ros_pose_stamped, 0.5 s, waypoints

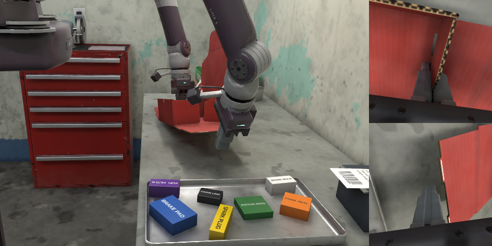R 468 -275 70, 2 44 -90, 6 90 44, 0. L 491 117 16, 0 -24 -97, 7 97 -24, 6. Base. Camera 163 -927 358, 29 90 -32, 95 -30 3
right_pose: {position: {x: 0.4678, y: -0.2745, z: 0.0698}, orientation: {x: 0.031, y: 0.974, z: 0.225, w: 0.004}}
right_gripper: {position: 0.0000}
left_pose: {position: {x: 0.4912, y: 0.1167, z: 0.0162}, orientation: {x: 0.035, y: 0.992, z: -0.123, w: 0.002}}
left_gripper: {position: 0.0064}
base: {forward: 0.0000, left: 0.0000, turn_left: 0.000}

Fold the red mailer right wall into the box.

right_pose: {position: {x: 0.4732, y: -0.2238, z: 0.0598}, orientation: {x: 0.031, y: 0.965, z: 0.262, w: 0.006}}
right_gripper: {position: 0.0150}
left_pose: {position: {x: 0.4906, y: 0.1148, z: 0.0122}, orientation: {x: 0.032, y: 0.999, z: -0.032, w: 0.004}}
left_gripper: {position: 0.0000}
base: {forward: 0.0001, left: 0.0001, turn_left: 0.000}
